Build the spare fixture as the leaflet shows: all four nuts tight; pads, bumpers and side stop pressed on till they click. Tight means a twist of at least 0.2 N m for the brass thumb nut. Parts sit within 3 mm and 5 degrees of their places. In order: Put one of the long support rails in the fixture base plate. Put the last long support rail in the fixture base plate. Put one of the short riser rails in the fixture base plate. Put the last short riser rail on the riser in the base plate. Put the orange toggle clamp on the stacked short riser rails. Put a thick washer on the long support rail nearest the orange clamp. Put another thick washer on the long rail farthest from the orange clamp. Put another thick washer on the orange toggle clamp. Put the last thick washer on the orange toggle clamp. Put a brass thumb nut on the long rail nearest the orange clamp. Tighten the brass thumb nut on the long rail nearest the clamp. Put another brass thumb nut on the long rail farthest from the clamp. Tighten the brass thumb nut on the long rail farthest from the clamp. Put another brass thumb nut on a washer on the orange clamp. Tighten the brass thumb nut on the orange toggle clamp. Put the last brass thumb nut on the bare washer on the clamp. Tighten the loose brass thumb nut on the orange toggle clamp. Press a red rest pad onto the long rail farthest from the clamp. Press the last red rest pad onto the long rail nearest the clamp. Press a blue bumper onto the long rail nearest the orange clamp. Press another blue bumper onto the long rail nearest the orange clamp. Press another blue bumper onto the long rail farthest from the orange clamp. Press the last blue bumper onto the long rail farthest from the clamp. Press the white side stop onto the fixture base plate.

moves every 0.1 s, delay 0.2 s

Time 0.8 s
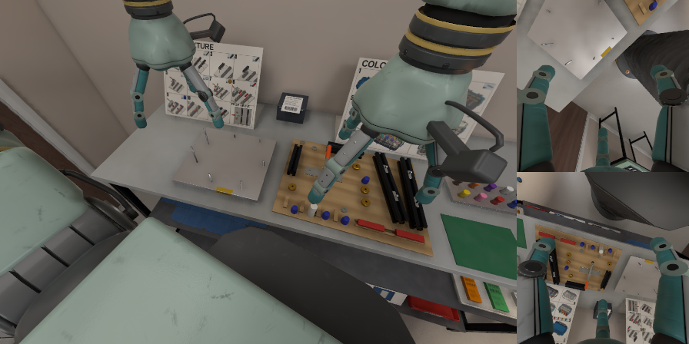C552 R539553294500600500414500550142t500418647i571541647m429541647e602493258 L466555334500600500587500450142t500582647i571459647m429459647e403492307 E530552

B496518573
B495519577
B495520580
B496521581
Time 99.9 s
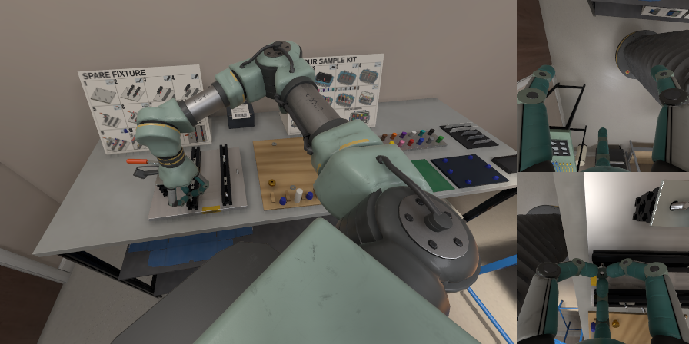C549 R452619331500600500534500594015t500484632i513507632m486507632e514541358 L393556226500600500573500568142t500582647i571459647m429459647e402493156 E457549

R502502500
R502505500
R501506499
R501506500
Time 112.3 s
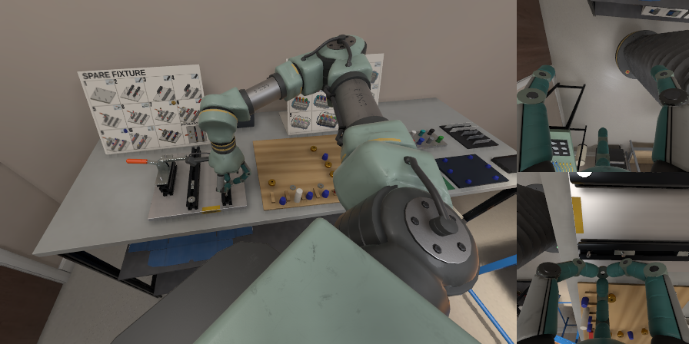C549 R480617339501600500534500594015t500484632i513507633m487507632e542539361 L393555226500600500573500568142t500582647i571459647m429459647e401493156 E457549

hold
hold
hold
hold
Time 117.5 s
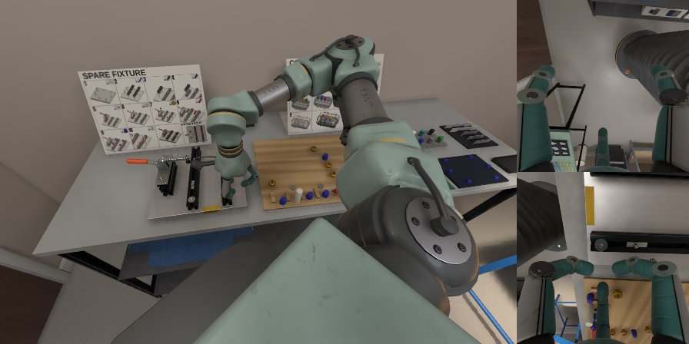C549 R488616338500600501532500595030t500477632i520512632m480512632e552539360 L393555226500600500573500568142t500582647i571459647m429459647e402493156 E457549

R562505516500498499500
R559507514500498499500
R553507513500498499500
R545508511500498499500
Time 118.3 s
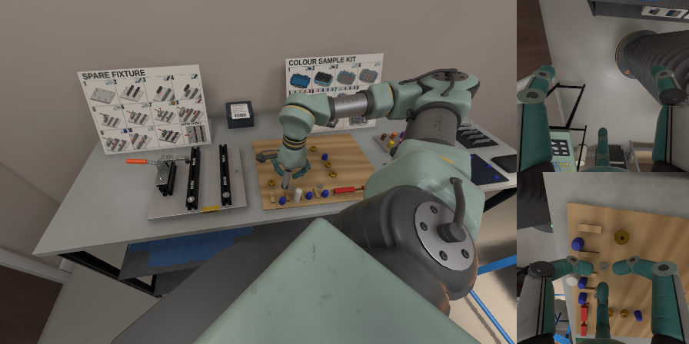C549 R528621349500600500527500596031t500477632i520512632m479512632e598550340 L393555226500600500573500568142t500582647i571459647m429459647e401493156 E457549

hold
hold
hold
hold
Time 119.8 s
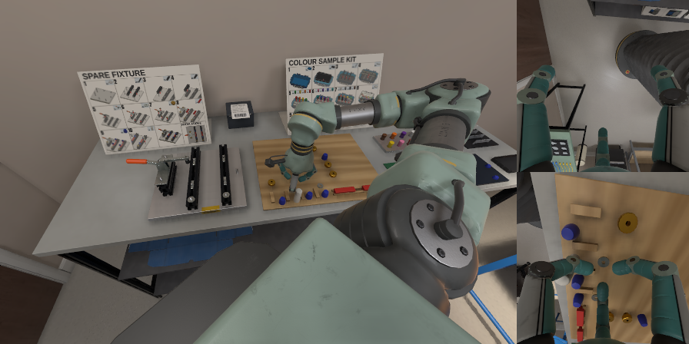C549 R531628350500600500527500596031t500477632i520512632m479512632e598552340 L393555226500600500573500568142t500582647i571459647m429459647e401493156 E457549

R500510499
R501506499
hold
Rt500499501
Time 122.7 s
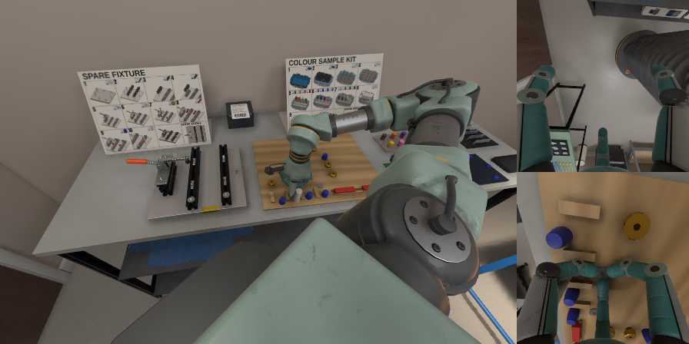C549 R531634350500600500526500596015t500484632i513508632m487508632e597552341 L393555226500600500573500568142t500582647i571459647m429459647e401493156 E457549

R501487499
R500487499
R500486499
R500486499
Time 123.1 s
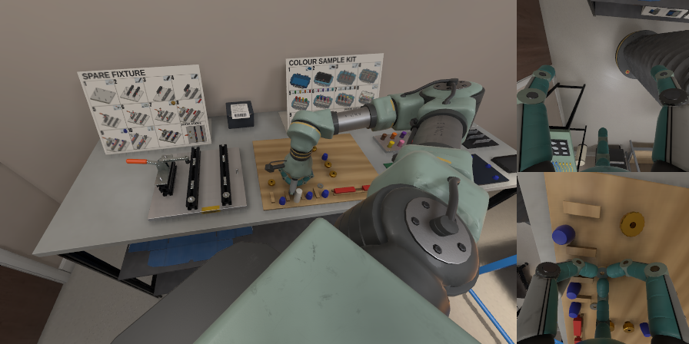C549 R532631350500600500526500596015t500484632i513507632m487508632e599552340 L393555226500600500573500568142t500582647i571459647m429459647e401493156 E457549

R500485499
R500488499
hold
hold
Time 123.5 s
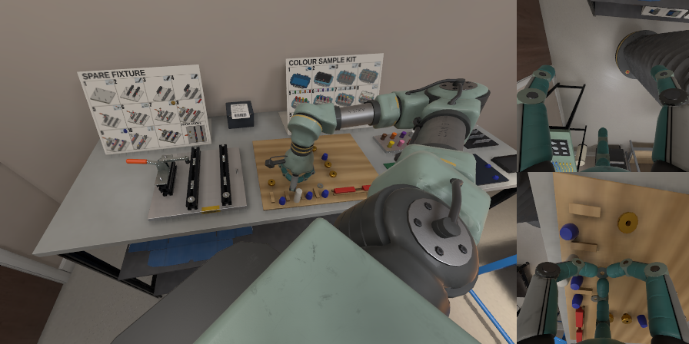C549 R531626350500600500526500596015t500484632i513507632m487508632e599552339 L393555226500600500573500568142t500582647i571459647m429459647e401493156 E457549

R501498499
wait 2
R494492499500498500500
R485485498500497500500
R471479497500495500500
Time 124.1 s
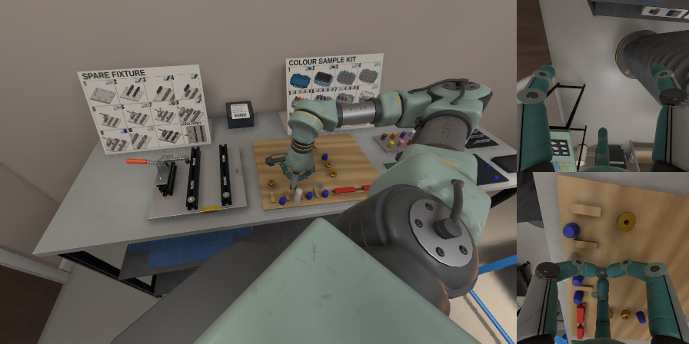C549 R532625350500600500526500596015t500484632i513507632m487508632e600552339 L393555226500600500573500568142t500582647i571459647m429459647e401493156 E457549

R459478497500494500500i498499499m501498499
R448478496500493500500
R441480496500493500500
R437482495500493500500
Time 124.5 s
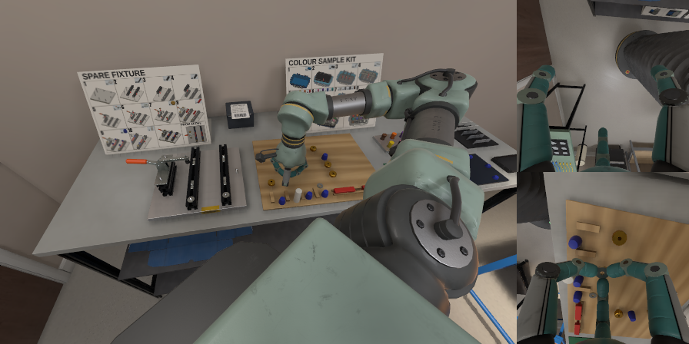C549 R522619350500600500521500598015t500484632i513507632m487507632e591548345 L393555226500600500573500568142t500582647i571459647m429459647e401493156 E457549

R436484494500493500500
R436485494500493500500
R436486494500493501500
R434487495500493501500
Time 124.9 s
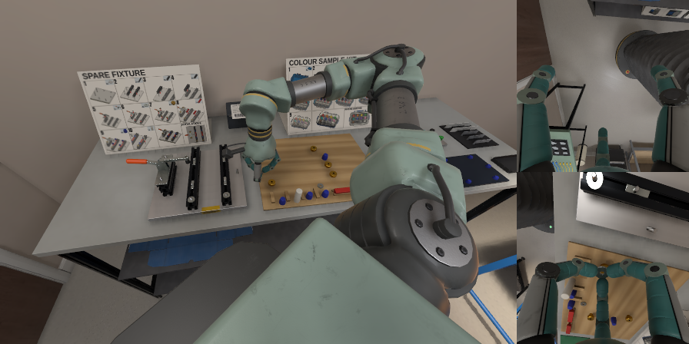C549 R497612348501600500511500599015t500483632i513507632m486507632e562540358 L393555226500600500573500568142t500582647i571459647m429459647e401493156 E457549

R434489495500493501500
R434490495500493501500
R434491495500493501500
R434493494500493501500
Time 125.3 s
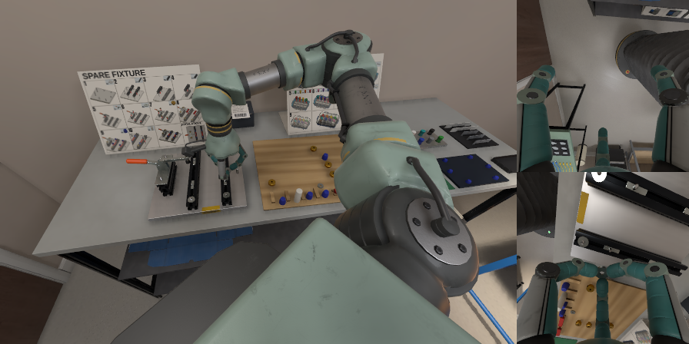C549 R476608347501600500503500600015t500483632i513507632m486507632e544537361 L393555226500600500573500568142t500582647i571459647m429459647e401493156 E457549

R435495494500492501500
R439497495501492501500t500503499i498498499m503498498
R444499496501493501500t500502499i499498499m502499498
R452502497501494501500m503498498
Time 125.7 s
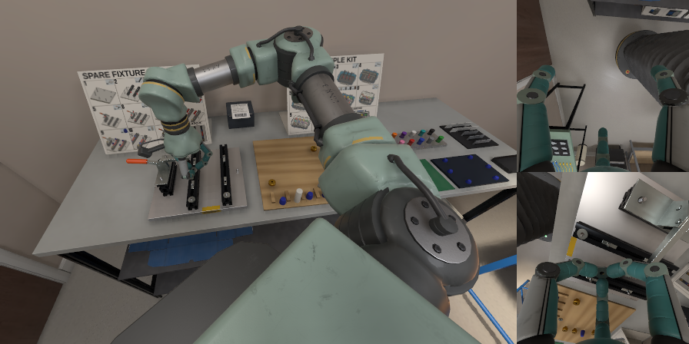C549 R452606345500600499494501600015t500483632i513507632m486507632e520535358 L393555226500600500573500568142t500582647i571459647m429459647e402493156 E457549

R461505498500495501500t500503499i498498499
R474508499500495501500t500503498i497498498m503498498
R484510499500496500500t500502499i498499499m502499499
hold
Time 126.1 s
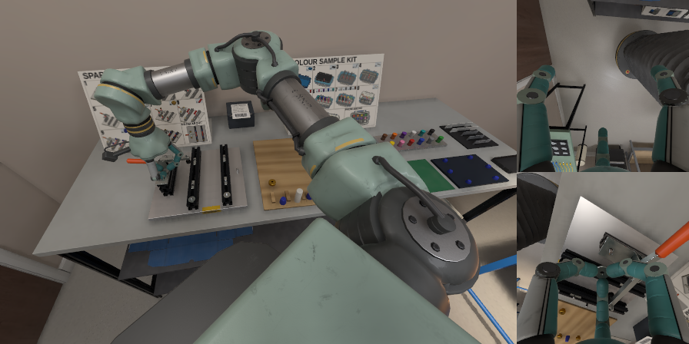C549 R431607344500600500485500599015t500484632i513507632m487507632e500537351 L393556226500600500573500568142t500582647i571459647m429459647e402493156 E457549

hold
R501500500
R502499500500500501500
hold
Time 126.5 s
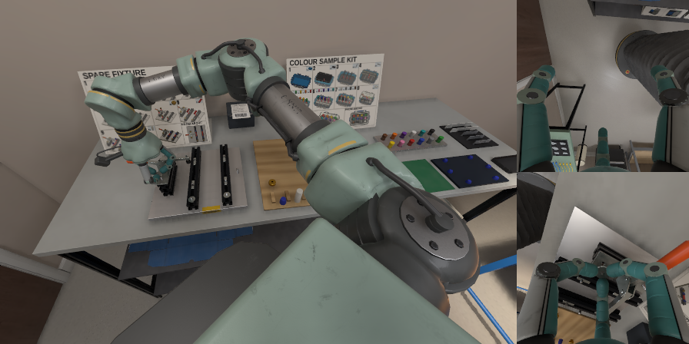C549 R428609344501600500482500598015t500484632i513507632m487507632e497538350 L393555226500600500573500568142t500582647i571459647m429459647e402493156 E457549

hold
R501499499
hold
R502499499
hold
R503499500
R502499500
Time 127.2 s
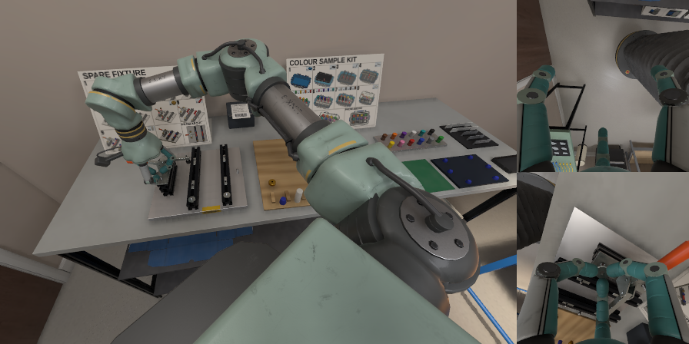C549 R428610344500600500482500598015t500484632i513507632m487507632e497538351 L393556226500600500573500568142t500582647i571459647m429459647e402493156 E457549

hold
hold
R502501500
R502503500
R502506500
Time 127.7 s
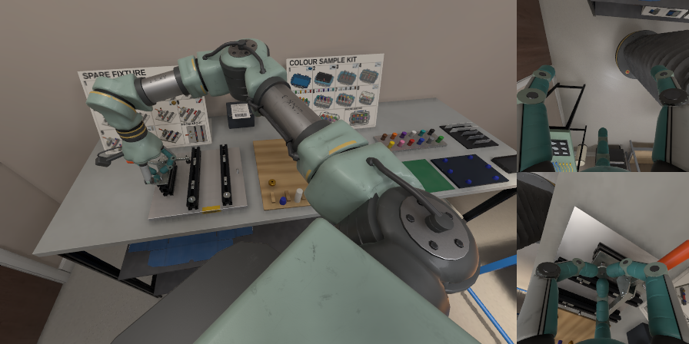C549 R428610344500600500482500598015t500484632i513507632m487507632e498538351 L393556226500600500573500568142t500582647i571459647m429459647e402493156 E457549

R502507500
R502507500
R501505500
hold
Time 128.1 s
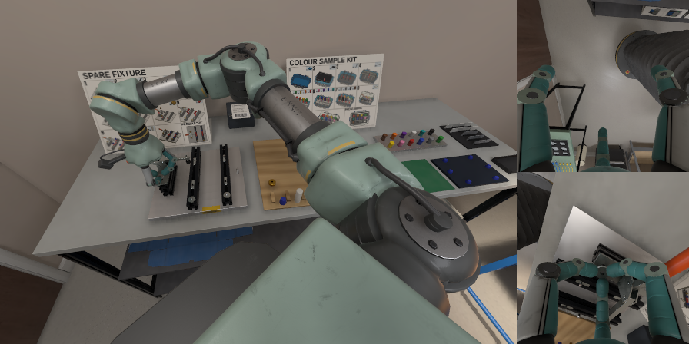C549 R429612344500600500482500598015t500484632i513507632m487507632e498540351 L393556226500600500573500568142t500582647i571459647m429459647e402493156 E457549

R501500500
R502499500
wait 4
R502499500
hold
hold
R502501501
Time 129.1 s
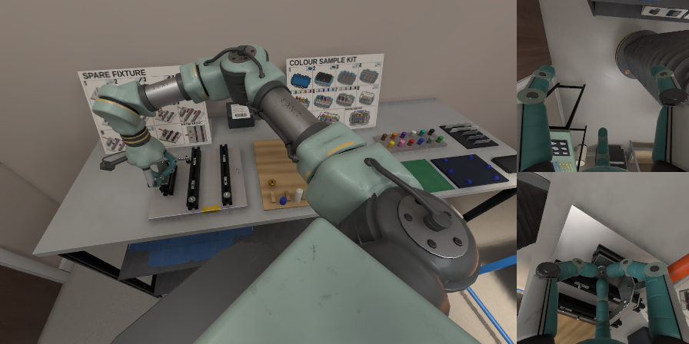C549 R429614344500600500482500598015t500484632i513507632m487507632e498541351 L393556226500600500573500568142t500582647i571459647m429459647e402493156 E457549

R502504501
R502505500
R502505500
hold
Ri499499499m501499499
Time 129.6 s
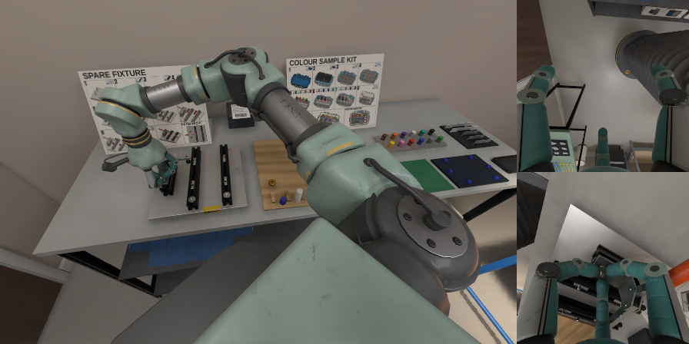C549 R429616344500600500483500598015t500484632i513507632m487507632e498542351 L393556226500600500573500568142t500582647i571459647m429459647e402493156 E457549

Rt500501500i499500500m500499500
Rt500499500i501500500m499500500
Rt500497500i502501500m498501500
Rt500496500i503502500m497502500
Rt500496500i504502500m496503500
Rt500497500i504502500m497502500
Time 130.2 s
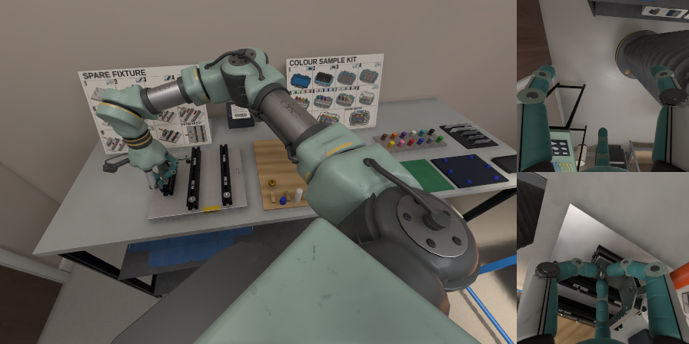C549 R429616344500600500483500598018t500482632i514507632m485508632e498542351 L393556226500600500573500568142t500582647i571459647m429459647e402493156 E457549

Rt500497500i503502500
Rt500499500i501501500
R501496500
R501492500
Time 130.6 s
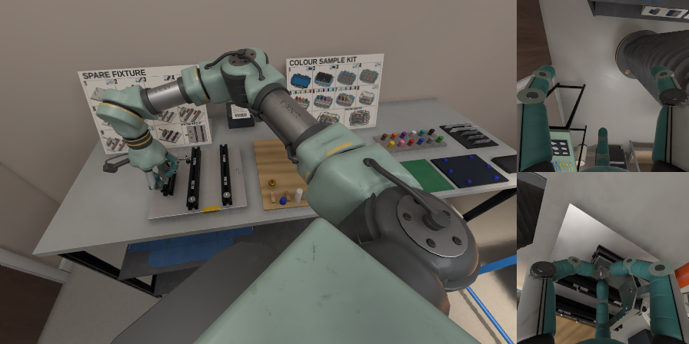C549 R429616344500600500483500598026t500478632i518510632m482510632e498542351 L393556226500600500573500568142t500582647i571459647m429459647e402493156 E457549

R501487500
R501484499i500501501
R502484499m499501501
R502487499
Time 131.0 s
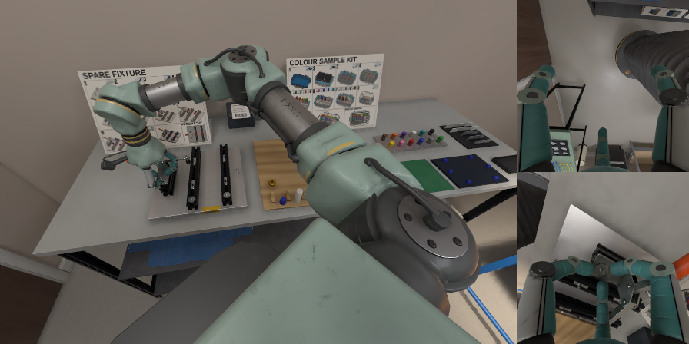C549 R429613344500600500482500598026t500478632i518510632m482510632e498540351 L393556226500600500573500568142t500582647i571459647m429459647e402493156 E457549

R502492500
R501496500
hold
hold
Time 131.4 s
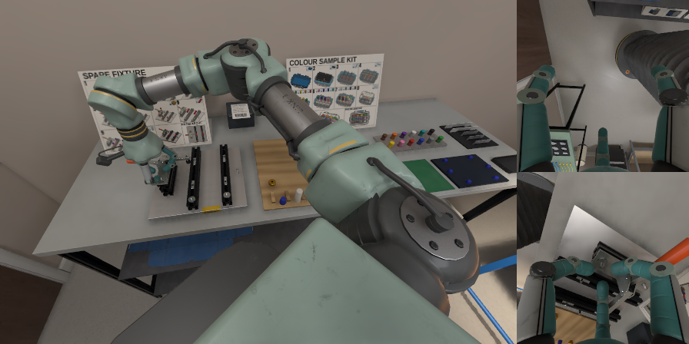C549 R429609344500600500483500598027t500478632i518511633m481511633e498538351 L393555226500600500573500568142t500582647i571459647m429459647e402493156 E457549

hold
R509493500500505500500
R517488500500510500500
R530485502500515500500
R541487502500518500500
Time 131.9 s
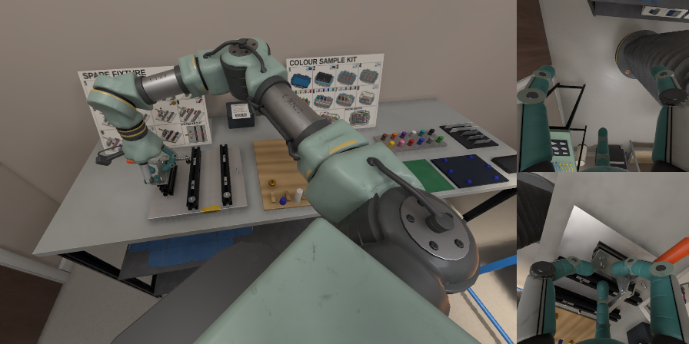C549 R429609344500600500484500599027t500478632i518511633m481511633e499538351 L393556226500600500573500568142t500582647i571459647m429459647e402493156 E457549

R552490503500520500500
R558492503500521500500t500498501i502501500m498501500
R562495504500521500500
R563497503500520500500
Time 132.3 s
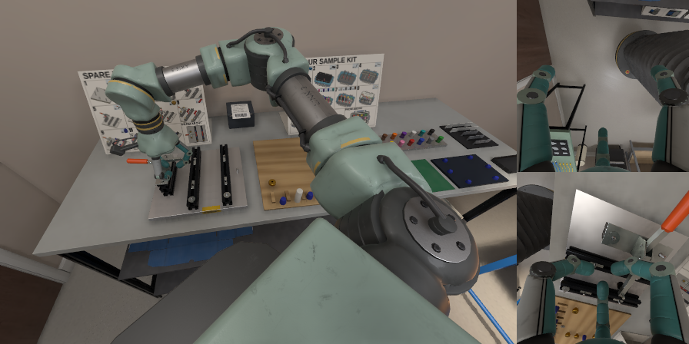C549 R445604345500600500509500600027t500478632i518511633m481511633e517534357 L393555226500600500573500568142t500582647i571459647m429459647e402493156 E457549

R564499503500519499500
R564499503500519499500
R564500503499519499500
R563501503499519500500
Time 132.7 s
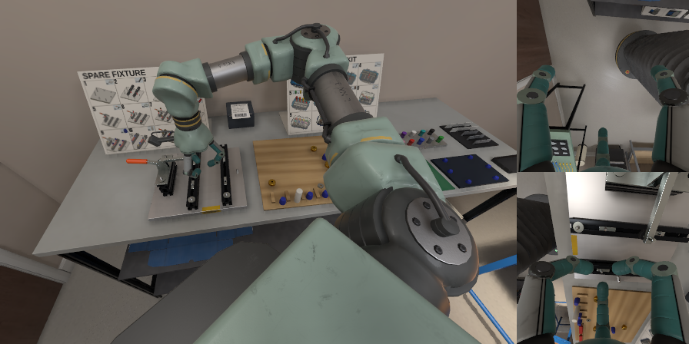C549 R464603346499600501531500595031t500476633i520512633m480512633e533534360 L393555226500600500573500568142t500582647i571459647m429459647e401493156 E457549

R563501503500519500500
R562502503500519500500
R562504503500518499500
R562506502500518499500
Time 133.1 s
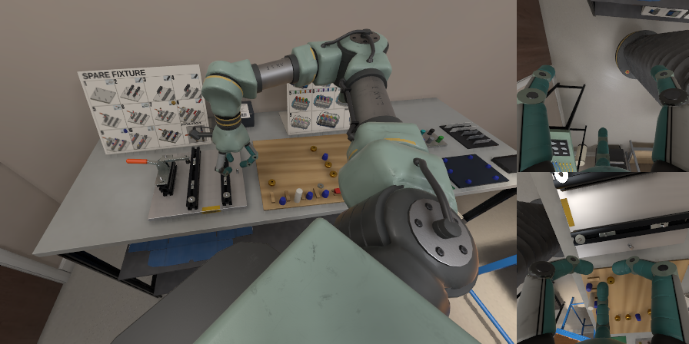C549 R487604348499600500553500585031t500476633i520512633m480512633e557537359 L393555226500600500573500568142t500582647i571459647m429459647e401493156 E457549

R561507502500518499500
R561507502500519499500
R562509502500519499500
R562510503500519500500
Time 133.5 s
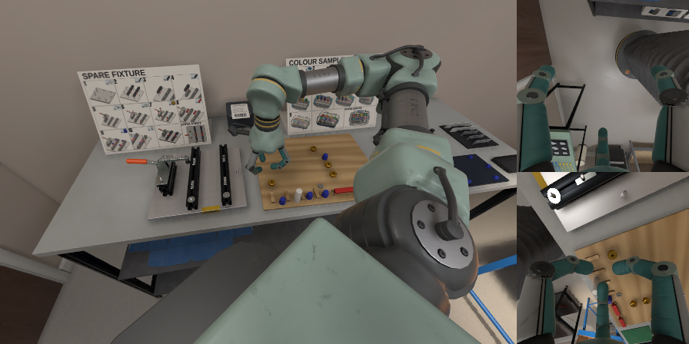C549 R512607349500600500573500568031t500476633i520512633m480512633e586544349 L393555226500600500573500568142t500582647i571459647m429459647e401493156 E457549

R561513503500520500500
R560514503500520500500
R555516502500519499500
R549517502500518499500e530517461
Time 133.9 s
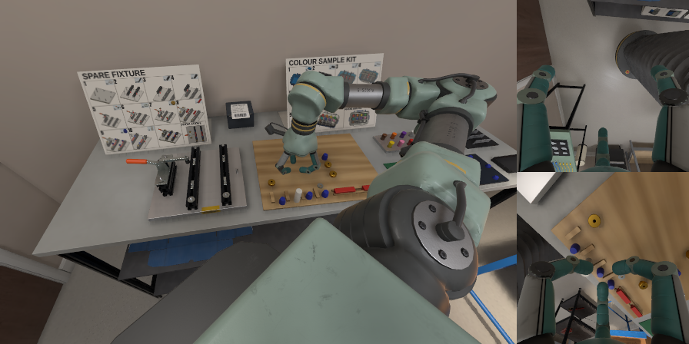C549 R535611351499600500588501548031t500476633i520512633m480512633e606553333 L393555226500600500573500568142t500582647i571459647m429459647e401493156 E457549

R539518502500516499500e523515468
R530519502500514499500
R519518501500511499500
R511516499500508499500
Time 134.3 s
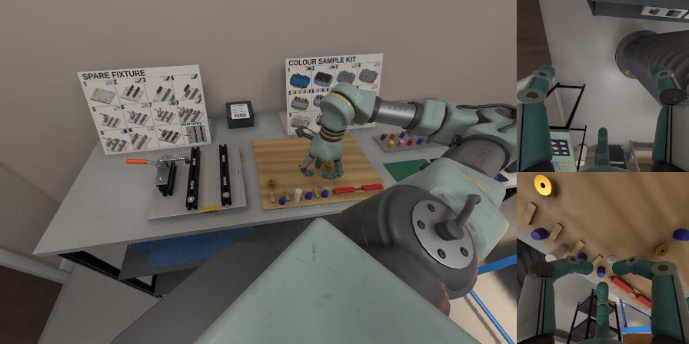C549 R552618352500600500596500527031t500476633i520512633m480512633e615559320 L393555226500600500573500568142t500582647i571459647m429459647e400493156 E457549

R505509499501504500500
R502504499501502500500
hold
hold
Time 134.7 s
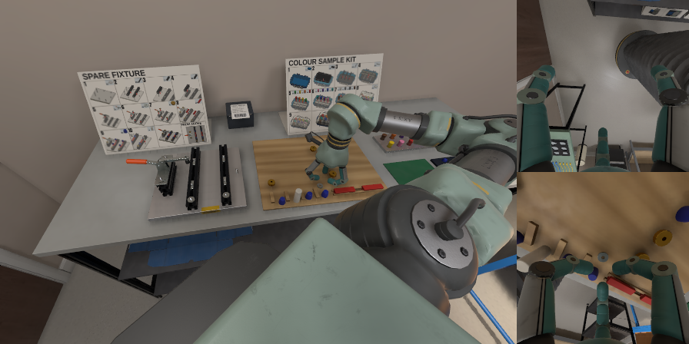C549 R556623352500600500598500518031t500476633i520512633m480512633e617560318 L393556226500600500573500568142t500582647i571459647m429459647e401493156 E457549

hold
hold
R500498499
R499498498
R498498498
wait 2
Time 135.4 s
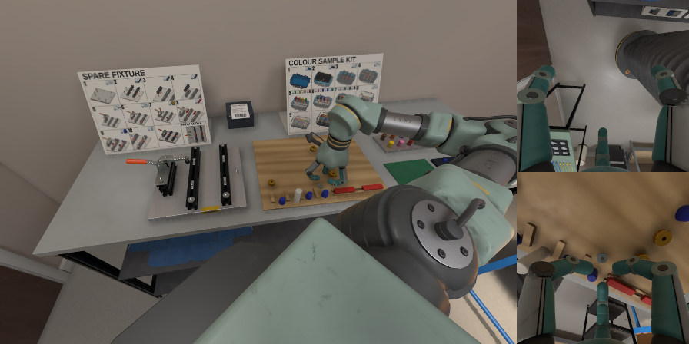C549 R556624352500600500598500518031t500476633i520512633m480512633e617560318 L393556226500600500573500568142t500582647i571459647m429459647e401493156 E457549

hold
R500505500
R500512500
R500518500
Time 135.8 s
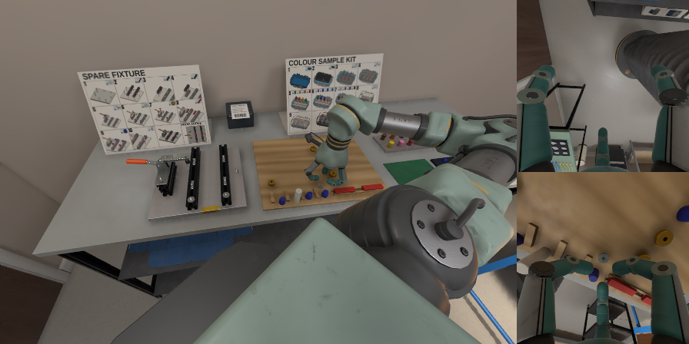C549 R555624352500600500598500518031t500476633i520512633m480512633e617560318 L393556226500600500573500568142t500582647i571459647m429459647e401493156 E457549

R500520500
R501519500
R501516499
R501510499
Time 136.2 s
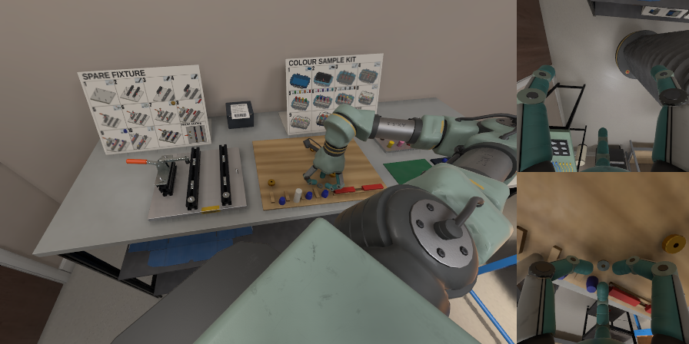C549 R555630352500600500598500518031t500476633i520512633m480512633e616559319 L393556226500600500573500568142t500582647i571459647m429459647e401493156 E457549

R500505499
R500502499
hold
hold
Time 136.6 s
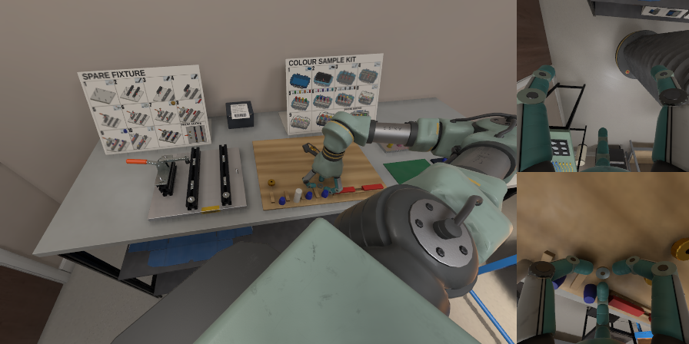C549 R555635353500600500598500518031t500476633i520512633m480512633e615559320 L393556226500600500573500568142t500582647i571459647m429459647e401493156 E457549

Rt500505500i496498500m504498500
Rt500506500i496497500
Ri496497500m505498500
Rt500504500i496497500m504498500
Rt500503500i496498500m504497500
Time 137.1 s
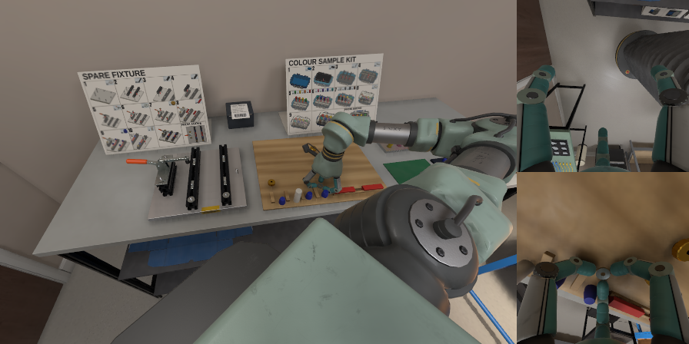C549 R555635353500600500598500518023t500481633i517510633m483510633e615559320 L393556226500600500573500568142t500582647i571459647m429459647e401493156 E457549

Rt500503500i495498500m504497500
Rt500504500i495498500m504497500
Rt500500499i498499499m502499499
Rt500502497i496498496m504498496
